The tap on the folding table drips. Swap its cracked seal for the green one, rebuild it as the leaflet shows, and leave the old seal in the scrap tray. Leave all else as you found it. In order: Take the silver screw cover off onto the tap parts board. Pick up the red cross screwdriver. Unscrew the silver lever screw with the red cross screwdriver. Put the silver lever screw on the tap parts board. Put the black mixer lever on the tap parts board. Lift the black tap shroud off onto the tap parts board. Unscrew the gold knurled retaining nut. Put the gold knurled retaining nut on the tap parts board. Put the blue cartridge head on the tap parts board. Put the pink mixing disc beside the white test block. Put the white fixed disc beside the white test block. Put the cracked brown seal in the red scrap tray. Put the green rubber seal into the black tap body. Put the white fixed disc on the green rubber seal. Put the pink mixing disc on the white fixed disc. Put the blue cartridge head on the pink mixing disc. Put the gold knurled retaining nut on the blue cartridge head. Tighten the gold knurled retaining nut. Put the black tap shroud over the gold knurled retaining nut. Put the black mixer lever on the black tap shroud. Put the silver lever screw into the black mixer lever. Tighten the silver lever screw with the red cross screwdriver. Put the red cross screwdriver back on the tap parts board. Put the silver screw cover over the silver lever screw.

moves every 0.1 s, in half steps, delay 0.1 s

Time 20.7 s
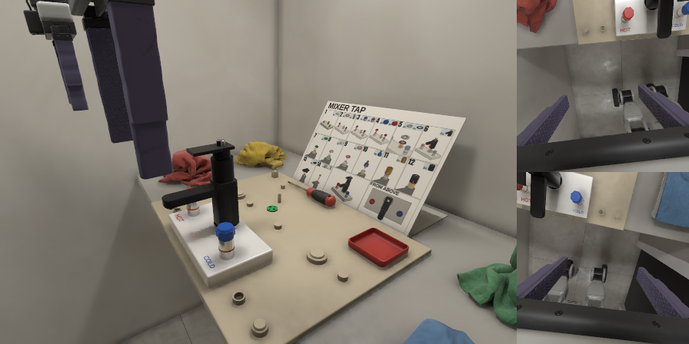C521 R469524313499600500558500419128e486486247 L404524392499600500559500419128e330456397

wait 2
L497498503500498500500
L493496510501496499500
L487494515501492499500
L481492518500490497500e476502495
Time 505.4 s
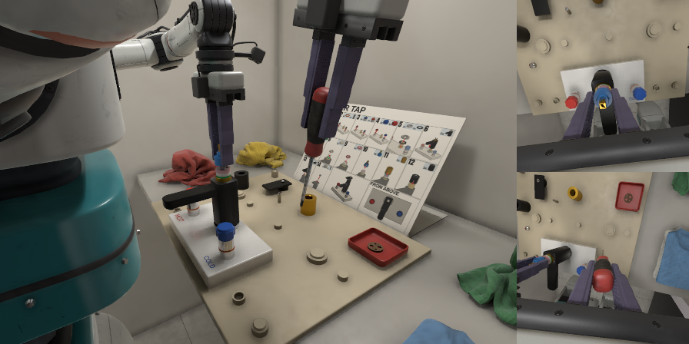C521 R521526346488598518552521417029e537475262 L479553382499600499555500416032e437494444

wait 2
L501500499
hold
L501500499
L501502499
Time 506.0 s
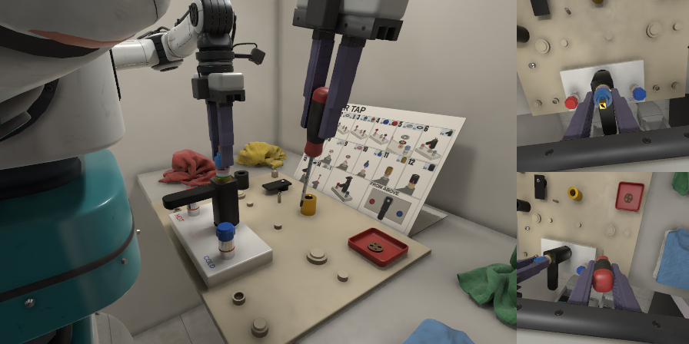C521 R521526346488598518552521417029e537475262 L479553382499600499555500416032e437494444

hold
L499504499
L496506498
L497506500
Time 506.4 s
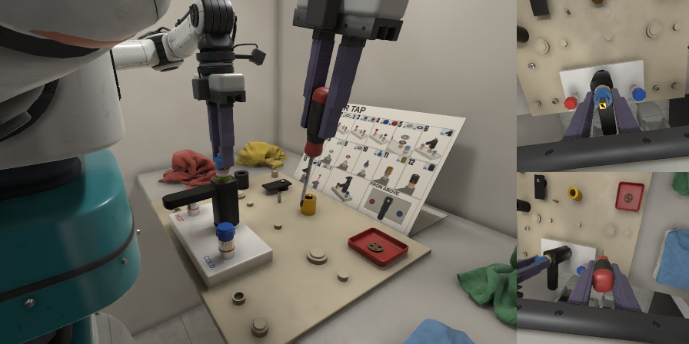C521 R521526346488598518552521417029e537475262 L479553382499600499555500416032e437495444

L500506500
L500506500
L499506499
L500506500
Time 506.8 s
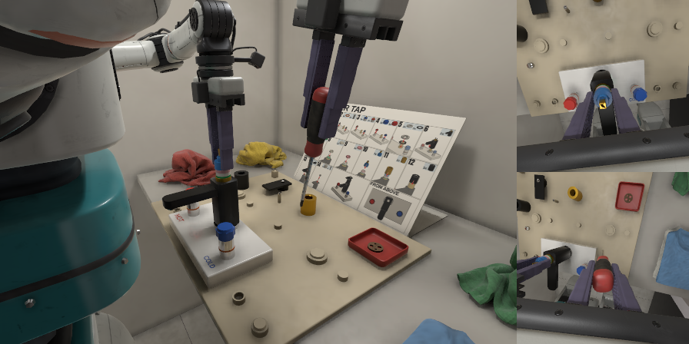C521 R521526346488598518552521417029e537475262 L479555382499600499555500416032e437495444

L500508500
L499500499
hold
L500500500
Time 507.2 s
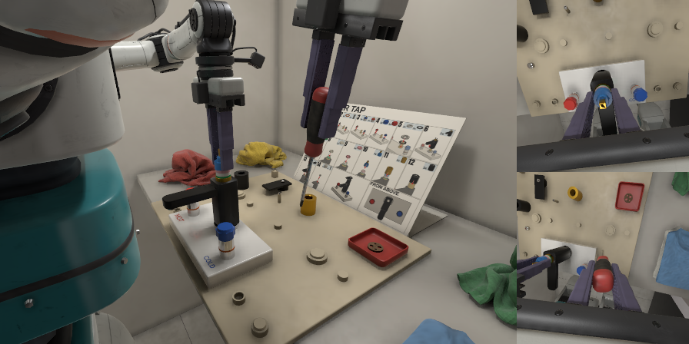C521 R521526346488598518552521417029e537475262 L479555382499600499555500416032e437495444

hold
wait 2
L500500500500500500522
hold
hold
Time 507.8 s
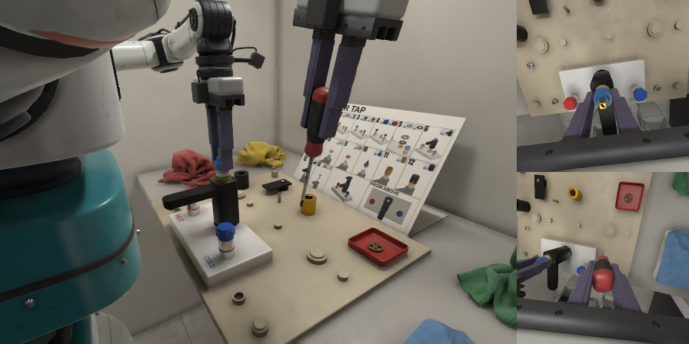C521 R521526346488598518552521417029e537475262 L479555382499600499555500416035e437495444

hold
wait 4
L500494500500500500505
L500486500
L500478500
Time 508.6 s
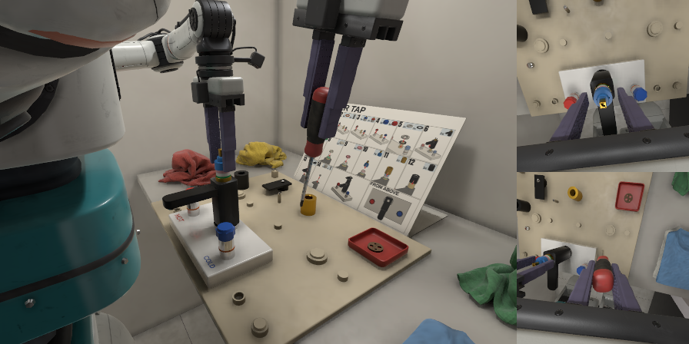C521 R521526346488598518552521417029e537475262 L479554382499600499555500416054e437495444

L500472500
L499462501500500500497
L499454501
L510454507
